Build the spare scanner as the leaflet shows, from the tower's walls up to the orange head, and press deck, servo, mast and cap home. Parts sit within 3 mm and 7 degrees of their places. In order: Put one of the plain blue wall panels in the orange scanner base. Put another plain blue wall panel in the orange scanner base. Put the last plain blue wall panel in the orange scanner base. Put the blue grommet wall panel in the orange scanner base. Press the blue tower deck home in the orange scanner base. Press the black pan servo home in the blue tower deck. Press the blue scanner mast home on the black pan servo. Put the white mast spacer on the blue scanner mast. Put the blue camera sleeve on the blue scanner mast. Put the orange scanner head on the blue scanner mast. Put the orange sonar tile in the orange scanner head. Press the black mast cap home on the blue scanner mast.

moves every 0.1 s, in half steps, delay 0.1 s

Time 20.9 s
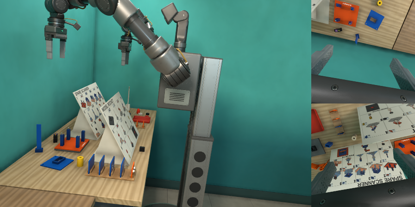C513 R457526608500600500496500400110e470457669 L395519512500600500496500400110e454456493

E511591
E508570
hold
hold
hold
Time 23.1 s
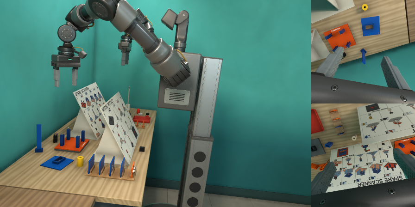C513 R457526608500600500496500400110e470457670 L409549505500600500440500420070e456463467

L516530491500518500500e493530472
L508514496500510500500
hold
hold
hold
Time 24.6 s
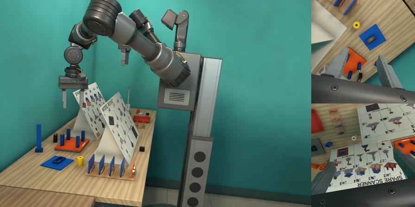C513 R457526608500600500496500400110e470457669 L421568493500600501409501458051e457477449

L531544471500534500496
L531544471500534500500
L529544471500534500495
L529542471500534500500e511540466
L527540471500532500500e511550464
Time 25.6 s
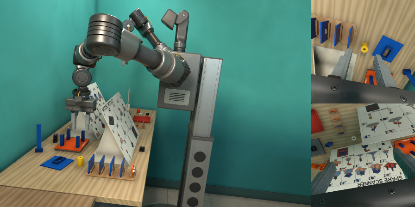C513 R457526607500600500496500400110e470457669 L433586481500600501400500506042e462492434

hold
hold
L508512502500500500496
L518526503500500500493
L528544507500498500500
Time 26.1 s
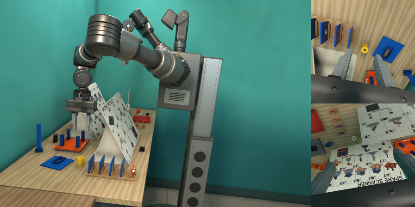C513 R457526608500600500496500400110e470457669 L434588481500600500400501506041e462493434

L532554511500498500496
L534562513
L532564511500498502500e488556494
L528566509
L522566505e490564498
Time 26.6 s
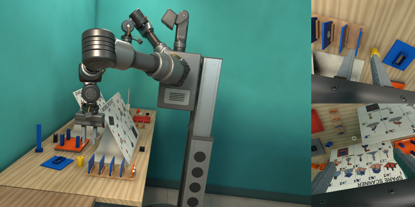C513 R457526608500600500496500400110e470457669 L442603484500600500400500504031e459503434

L514556504e496558494
L506542504
L502522502
hold
hold
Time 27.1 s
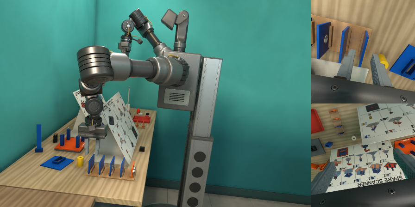C513 R457526608500600500496500400110e470457669 L444614484500600500400500504031e457515434

hold
L500500500
L500504500
L498510502
L498518502
L498526502
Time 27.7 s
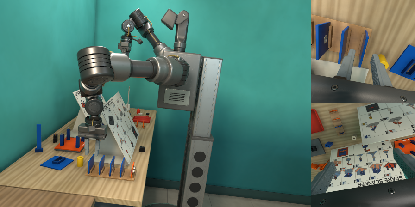C513 R457526608500600500496500400110e470457669 L444615485500600500400500504031e457516434

L500532500
L500532500502500500500
L500526500
L500520502
L500512502
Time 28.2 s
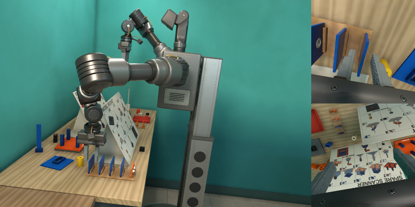C513 R457526608500600500496500400110e470457669 L444623485500600500400500504031e456521434

L500506500
hold
hold
hold
L500500500500500500469
hold
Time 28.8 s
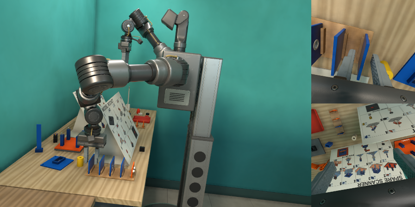C513 R457526608500600500496500400110e470457669 L444624485500600500400500504031e456522434

hold
hold
hold
L500498500
hold
hold
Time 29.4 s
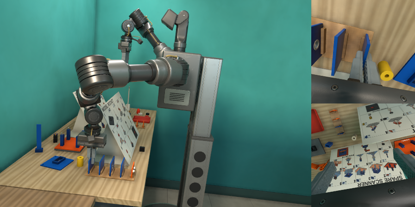C513 R457526608500600500496500400110e470457669 L444624485500600500400500504004e456522434

hold
L500484500
L500466500
L502444498
L502428498
L494424498e510446496
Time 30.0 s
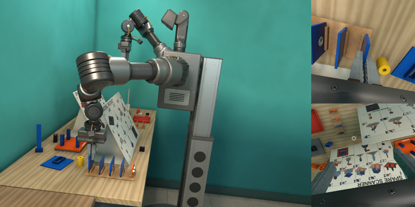C513 R457526608500600500496500400110e470457669 L444618485500600501400500504004e457518433

L482434503500502498500e502448504
L458452507500508498500
L436468512500512500500
L426480513498512500500
L422484513498512500500
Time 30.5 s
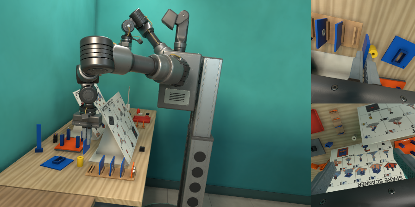C513 R458526608500600500496500400110e470457669 L436603486500600501400500509004e457507435

L422484515500512500500
L424482515500512502500
L429482516500514502500e471484541
L437486522500516502500e471484543
L453490534500524500500
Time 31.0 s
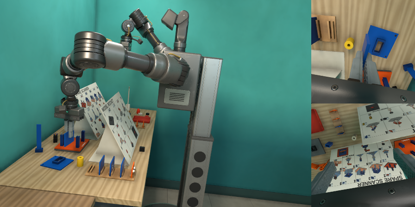C513 R457526608500600500496500400110e470457669 L417598490500600500402500520004e449504445

L470494545500532500500
L484496553500536502500
L490498554500536502500
L492498556500538500500
L492498556500538500500
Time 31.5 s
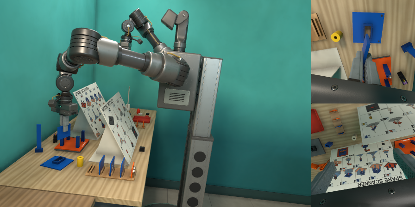C513 R457526608500600500496500400110e470457669 L409597501500600500411500546004e442502456

L490500556500538500500
L488500556500536500500
L488500556500536500500e480494555
L490500558500536500500e482490557
L490500558502536500500
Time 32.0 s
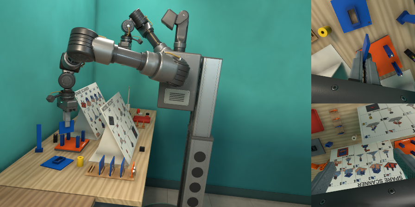C513 R457526608500600500496500400110e470457669 L406597516500600500432500573004e436501470

L490500556502538502500
L492500556500538502500
L496504558500536500500
L500504562500536500500
L502504564500538500500
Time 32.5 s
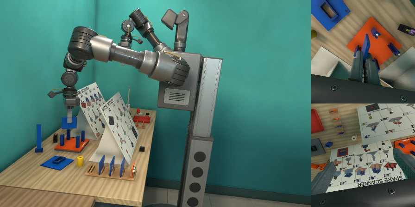C513 R457526607500600500496500400110e470457669 L404597531500600500460500592004e432500484

L502504564500538500500
L502506564500538500500
L502510558500536500500
L502514552500534502500
L503522536502522502500
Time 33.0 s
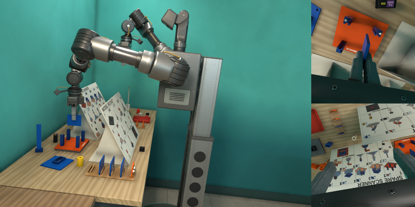C513 R457526608500600500496500400110e470457669 L405599548501600500494500600004e431501500

L503526516
L502520504e498510512
L500506500500500500500
hold
L502498500
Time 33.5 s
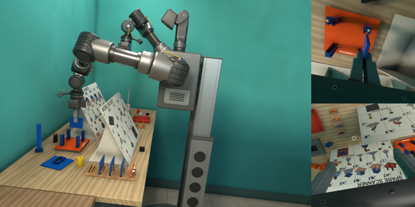C513 R457526607500600500496500400110e470457669 L405604553500600500503500600004e430504505

hold
L500502500
L500504500
L500506500
L500508500
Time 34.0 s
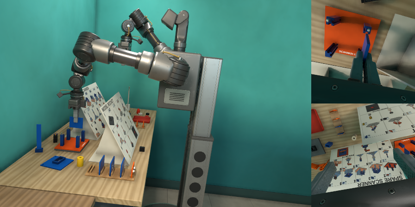C513 R457526608500600500496500400110e470457669 L405604553500600500503500600004e430504505

L500510502
L500512500
L502512500
L502512500
L502512500
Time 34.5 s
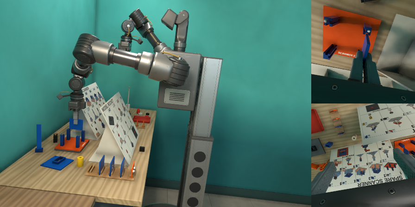C513 R457526608500600500496500400110e470457669 L405607553500600500503500600004e430506505

L500510500
L500500500
hold
hold
hold
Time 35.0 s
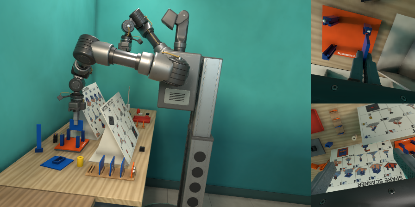C513 R457526608500600500496500400110e470457669 L405607553500600500503500600004e430506505

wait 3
L502502500
L500504500
L500508500
L500514500
L500518500500500500500
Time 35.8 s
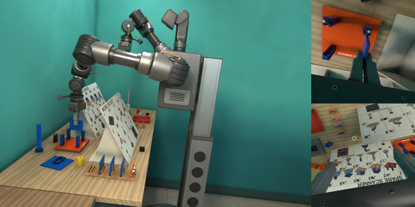C513 R458526608500600500496500400110e470457669 L405607553500600500503500600004e430507506

L500514498
L502512498
L502510500
L502510500
L500510500
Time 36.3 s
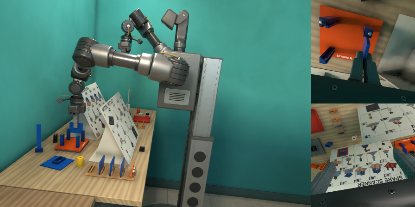C513 R457526608500600500496500400110e470457669 L405611553500600500503500600004e430509506

L500512500
L500512500
L500512500
L500512500
L502512500
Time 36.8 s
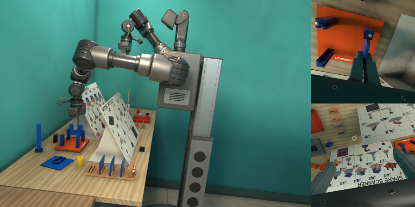C513 R457526608500600500496500400110e470457669 L405614553500600500503500600004e429512506

L500512500
L500512500
L500510500
L500510500
L500512498
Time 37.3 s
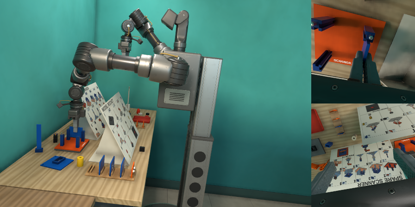C513 R457526608500600500496500400110e470457669 L405618553500600500503500600004e429514507

L500512498
L500512498
L500512500
L500512500
L500508500
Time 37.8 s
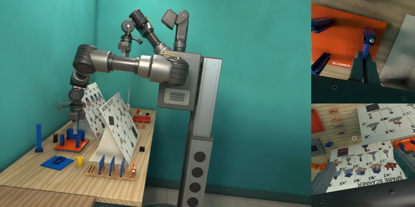C513 R457526608500600500496500400110e470457669 L405621553500600500504500600004e429517507

L500506500
hold
hold
hold
L500502500500500500518
hold
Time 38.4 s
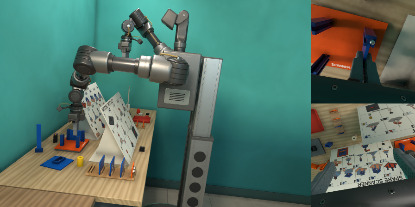C513 R458526608500600500496500400110e470457669 L405622553500600500503500600004e429518508

hold
hold
hold
hold
L500480500
L500458500500500500507
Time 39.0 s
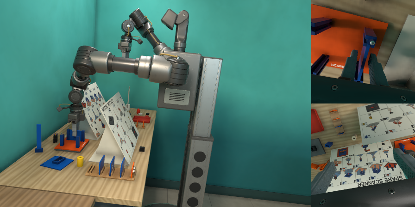C513 R457526608500600500496500400110e470457669 L405622553500600500503500600022e429518508

L500434496
L502426490500498500500
L501440472500486500500
L502466454500472500500e504470452
L502484438500464500500
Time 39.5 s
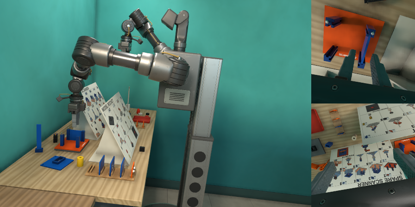C513 R458526608500600500496500400110e470457669 L405608550500600500500500600029e430507502

L502490430500462498500
L502494428500462498500
L502496430500464500500
L504496434500464500500
L506496436500462500500
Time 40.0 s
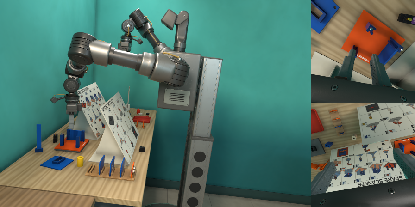C513 R457526608500600500496500400110e470457669 L405605533500600500467500594029e431505485

L508498438500462500500
L510500442500462500500
L512498446498462498500
L514498447498462498500e516494453
L512500448500464500500
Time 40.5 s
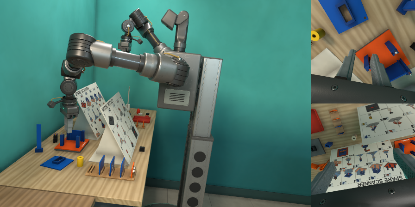C513 R457526607500600500496500400110e470457669 L407604517500600500437500577029e435506470

L512500446500464500500
L512502446500462500500
L510502446500462500500
L512502448500462500500
L514500447500462500500
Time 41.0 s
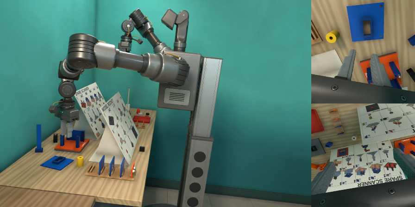C513 R457526608500600500496500400110e470457669 L410604503500600500414500552029e440507457

L512498448500464500500
L514498447500464500500
L531502457500470500500
L551506468500476498500e529502461
L571510480500484498500e531502461
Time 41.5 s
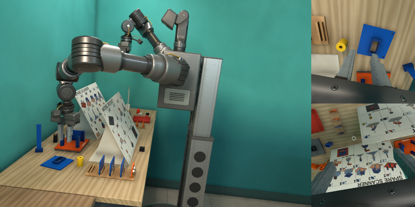C513 R457526608500600500496500400110e470457670 L415604490500600501402499522029e448509445

L584512487500490500500
L594514493500492500500
L594514493500492500500
L596516493500490500500
L594518493500490498500e521512479
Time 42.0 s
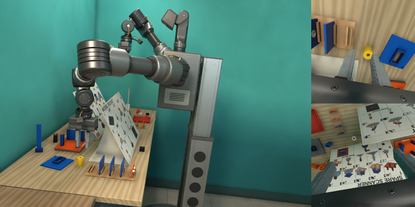C513 R458526608500600500496500400110e470457669 L436608486500600501401499511029e456511435

L582524495500492498500e515516483
L566530498500494500500
L540538497
L516538497
L504526498
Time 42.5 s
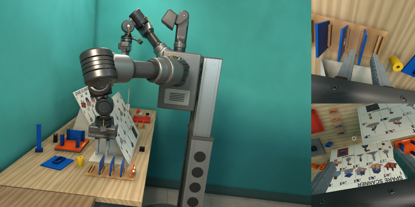C513 R458526608500600500496500400110e470457669 L455615484499600500400499504029e460517430

L502510500
hold
hold
hold
L498504500
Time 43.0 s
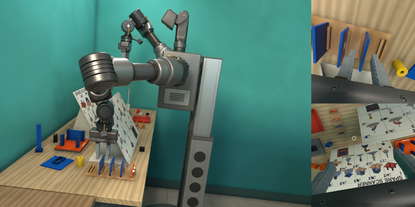C513 R458526608500600500496500400110e470457669 L456618484500600500400500504029e460520431

L498508500
L498512502
L500516502
L500518502
L500518500
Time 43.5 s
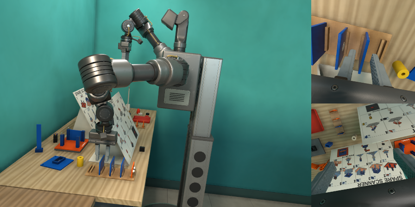C513 R457526608500600500496500400110e470457669 L456621484500600500400500504029e459522431

L500516500
L500512500
L500506500
hold
hold
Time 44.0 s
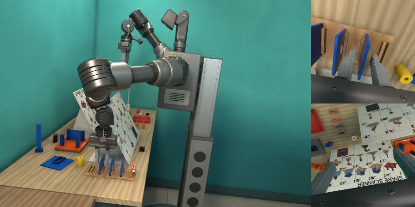C513 R457526608500600500496500400110e470457669 L455624484500600500400500504029e459524431

L500500500500500500471
hold
hold
hold
hold
hold
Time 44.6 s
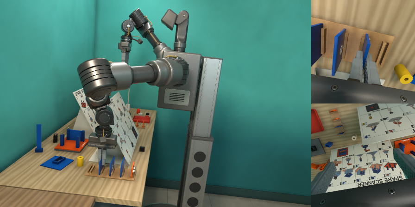C513 R457526608500600500496500400110e470457669 L455624484500600500400500504004e459524431

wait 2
L500484502
L500466502
L500444500
L500432500e506448496
L492430498e504444502
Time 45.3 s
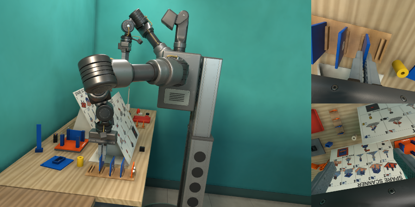C513 R457526608500600500496500400110e470457669 L455618485500600501400500504004e460520431

L478440499
L456458502
L436476504
L424484507
L422486507
